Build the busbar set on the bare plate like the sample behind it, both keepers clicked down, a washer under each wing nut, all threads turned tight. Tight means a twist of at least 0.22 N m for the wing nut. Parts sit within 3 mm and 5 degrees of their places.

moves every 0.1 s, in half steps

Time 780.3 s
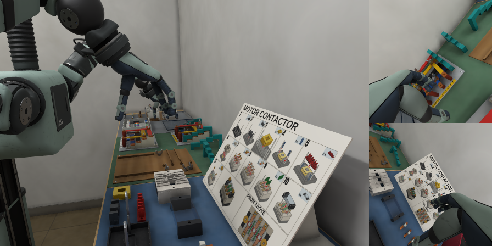C514 R482522369500600500589500546081t513490603i518589604m503590605r489590602e425494309 L473565561495600499403495477048t513494605i520432606m505434606r492466555e423467520

L587506446501438498500t500490500i500511500m500505500
L586508445501436498500t500491500i500505500m500505500
L587506446503436499500t500491500i500504500
L589506447503438499500t500499499i500503499m500504499
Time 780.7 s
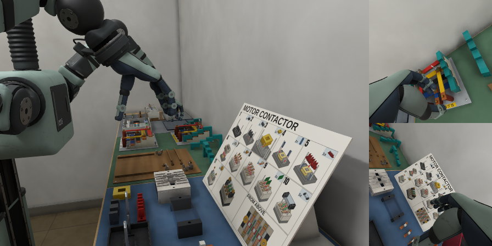C514 R482521369500600500589500546081t513490603i518589604m503590605r489590602e425494309 L492567549496600499423496436031t513483605i520440606m505440606r492466555e437468501

L589506447501436498500t500500499i500501500m500501500
L586508450501436498500t500498500
L586508450503436499500t500495500i500501500m500501500
L583510451503438499500t500491499i500504499m500503499r500500498
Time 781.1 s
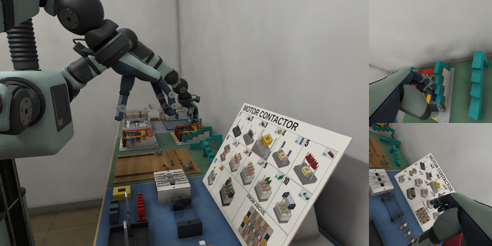C514 R482521369500600500589500546081t513490603i518589604m503590605r489590602e425494309 L511569538497600499460498408027t513481605i520441605m505442605r492466555e449478487

L578512453504442497500t500499500i500501500m500499500r500500501
L565520460504448497500t500501500i500499500m500499500r500500501
L553528468502454496500r500500501
L534532479501468498500t500501500m500499500
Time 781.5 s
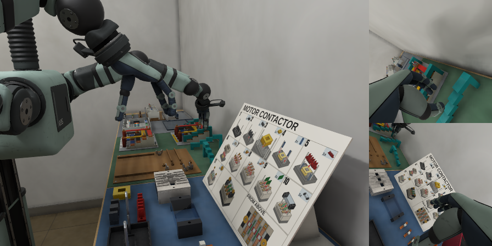C514 R482522369500600500589500546081t513490603i518589604m503590605r489590602e425494309 L525574530499600500496500400027t513480604i520441605m505441605r492466556e458498481

L517530488501482498500
L504520497501490498500
hold
hold
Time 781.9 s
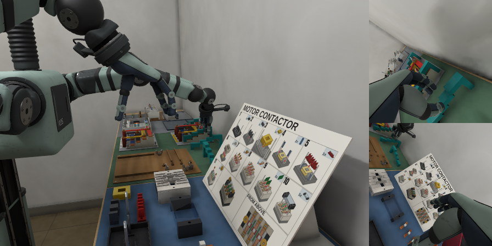C514 R482521369500600500589500546081t513490603i518589604m503590605r489590602e425494309 L526578529499600501502501400027t513480604i520441605m505441605r492466555e460507481

hold
hold
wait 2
L496498505
hold
